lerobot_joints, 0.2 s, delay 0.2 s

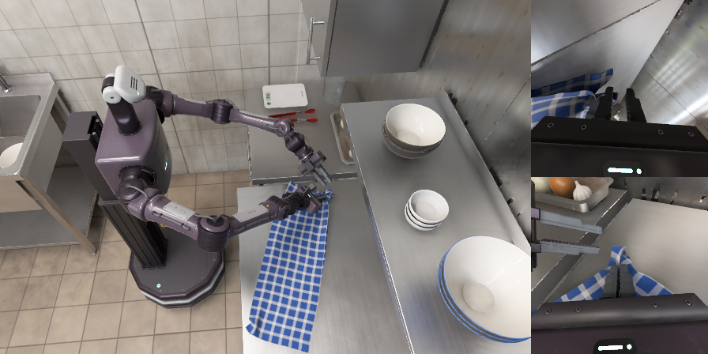R joints 94 35 -120 78 -6 -7 -75, 742 -108 895, 73 43 -53, 50 -86 -1, 3. L joints 64 11 -54 49 -37 -4 -7, 765 -51 920, 57 -68 -47, 69 8 72, 19. Torso joints 669. Camera 463 -913 2172, 3 59 -81, 100 -8 -2
{"right_j1.pos": 93.6, "right_j2.pos": 35.3, "right_j3.pos": -120.5, "right_j4.pos": 78.0, "right_j5.pos": -6.2, "right_j6.pos": -6.9, "right_j7.pos": -75.2, "right_grip.pos": 2, "left_j1.pos": 63.9, "left_j2.pos": 11.0, "left_j3.pos": -54.2, "left_j4.pos": 48.9, "left_j5.pos": -37.3, "left_j6.pos": -4.2, "left_j7.pos": -7.2, "left_grip.pos": 17, "t1.pos": 669.1}

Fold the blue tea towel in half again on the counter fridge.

{"right_j1.pos": 93.6, "right_j2.pos": 35.3, "right_j3.pos": -120.5, "right_j4.pos": 78.0, "right_j5.pos": -6.2, "right_j6.pos": -6.9, "right_j7.pos": -75.3, "right_grip.pos": 5, "left_j1.pos": 64.9, "left_j2.pos": 10.9, "left_j3.pos": -55.9, "left_j4.pos": 47.8, "left_j5.pos": -36.9, "left_j6.pos": -2.9, "left_j7.pos": -10.2, "left_grip.pos": 17, "t1.pos": 669.1}
